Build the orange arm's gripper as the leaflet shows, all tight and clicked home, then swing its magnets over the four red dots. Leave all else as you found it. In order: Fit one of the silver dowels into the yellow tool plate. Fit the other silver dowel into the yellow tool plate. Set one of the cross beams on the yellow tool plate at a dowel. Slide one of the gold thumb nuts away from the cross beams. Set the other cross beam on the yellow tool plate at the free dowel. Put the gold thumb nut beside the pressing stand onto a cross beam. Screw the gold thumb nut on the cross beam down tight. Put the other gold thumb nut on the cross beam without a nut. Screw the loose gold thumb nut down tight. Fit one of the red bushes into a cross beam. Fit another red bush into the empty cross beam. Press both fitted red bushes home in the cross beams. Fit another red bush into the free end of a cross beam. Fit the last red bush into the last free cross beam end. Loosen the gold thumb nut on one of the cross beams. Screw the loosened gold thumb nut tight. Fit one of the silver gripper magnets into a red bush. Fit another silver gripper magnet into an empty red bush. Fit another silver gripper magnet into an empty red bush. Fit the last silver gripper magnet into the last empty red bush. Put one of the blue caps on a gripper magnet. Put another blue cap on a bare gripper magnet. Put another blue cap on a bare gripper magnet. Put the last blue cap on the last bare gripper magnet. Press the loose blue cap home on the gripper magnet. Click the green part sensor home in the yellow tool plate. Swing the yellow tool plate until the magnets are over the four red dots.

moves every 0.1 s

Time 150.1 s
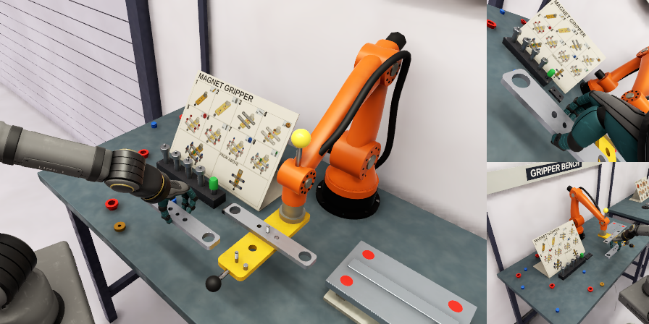C536 R468650409500600500569500573033t513516604i518561605m503562605e383576367

R508484494
R511486492
R514488492
R516489491
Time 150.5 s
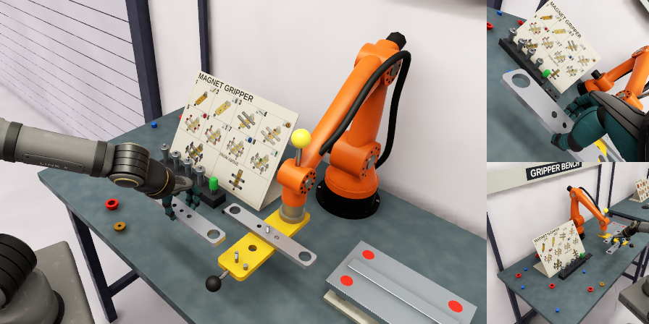C536 R472646407500600500569500573033t513516604i518561605m503562605e384576367

R517491490
R517492489
R517494489501500499500
R516495488
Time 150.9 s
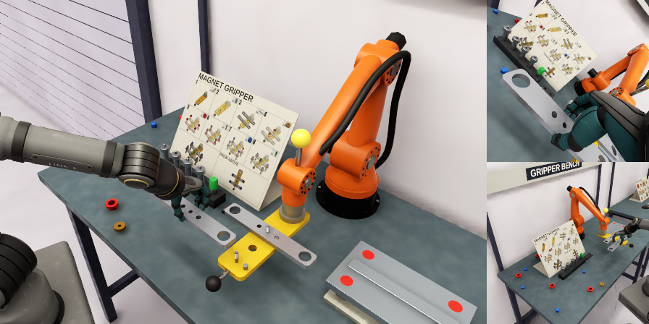C536 R477643403500600500569500573033t513516604i518561605m503562605e388575367

R517496488
R516497487
R517498488
R517499487
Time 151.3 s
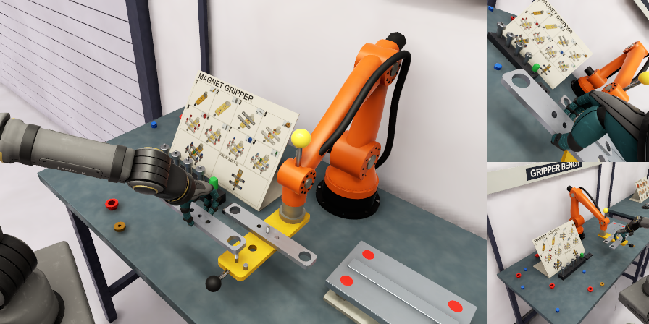C536 R482643399501600500569499573033t513516604i518561605m503562605e392575366

R518499487
R517500486
R517500486
R517500486
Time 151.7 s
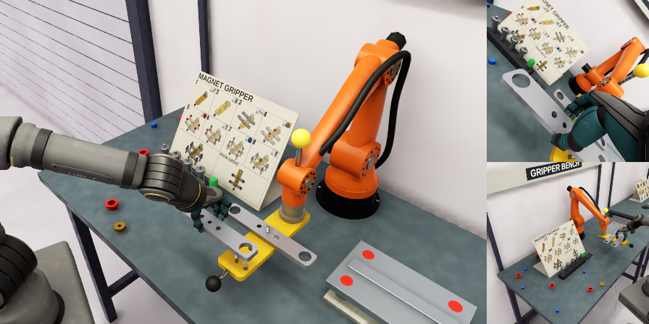C536 R487643395501600500569499573033t513516604i518561605m503562605e398575364

R517500486
R517499486
R517499486
R517499486
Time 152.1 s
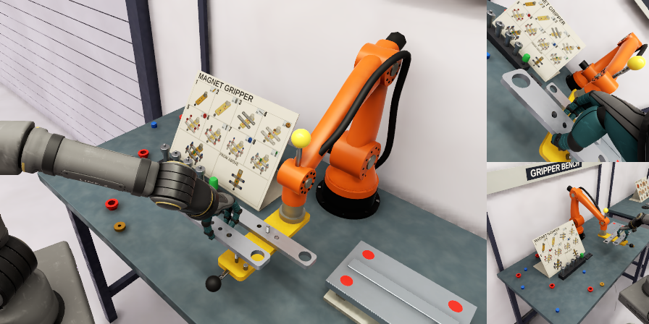C536 R494643390500600500569499573033t513516604i518561605m503562605e403575363

R516499486
R516500486
R516500486
R515501487
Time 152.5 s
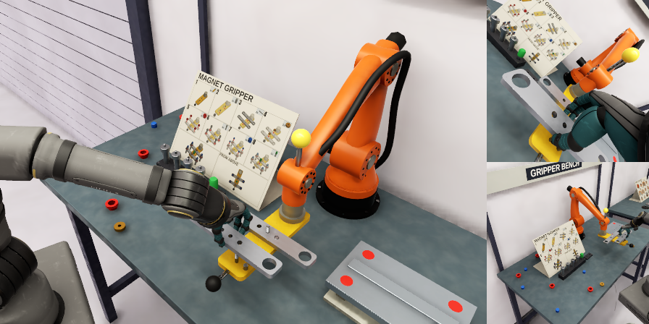C536 R499643386501600500569499573033t513516604i518561605m503562605e408576361

R513503489
R509506493
R506509496
R503508499
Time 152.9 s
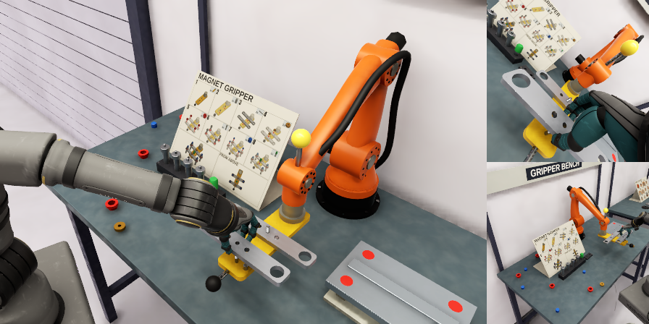C536 R502645383501600500569499573033t513516604i518561605m503562605e412577360

R501506501
hold
hold
hold
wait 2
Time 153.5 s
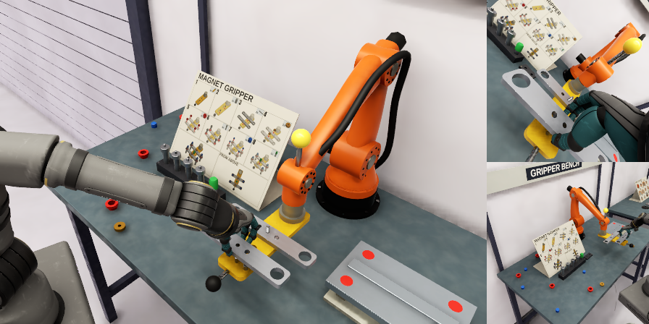C536 R502647384501600500569499573033t513516604i518561605m503562605e412577360

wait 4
R500499500
hold
hold
R499500499
hold
R498501498499500501500
hold
